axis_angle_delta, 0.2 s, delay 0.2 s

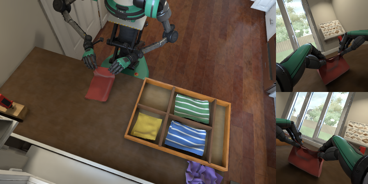R 504 -51 839, 61 55 -57, 62 12 78, 0, tips 17 38 126, 22 50 125, 4 47 125, -13 47 122, -27 49 109. L 490 52 839, 60 -56 -57, -62 12 -77, 0, tips 16 -39 125, 22 -51 126, 4 -49 126, -13 -47 122, -28 -49 109. Base. Camera 1083 360 1764, -47 -8 -88, -30 95 7

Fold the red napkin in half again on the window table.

right position: 1.1 0.1 0.6; rotation: 0.07 1.00 0.00 4.5; gripper: 0.0; thumb: -0.1 2.0 -0.7; index: -0.2 -0.9 -0.4; middle: 0.0 -0.4 -0.2; little: 0.0 0.1 0.0
left position: 1.1 0.1 0.4; rotation: 0.06 1.00 0.00 4.5; thumb: 0.3 -3.2 -1.5; index: -0.3 2.0 -0.9; middle: 0.0 1.0 -0.5; ring: 0.0 0.0 0.0; little: 0.0 0.0 0.0
base: 0.0 0.0 0.0
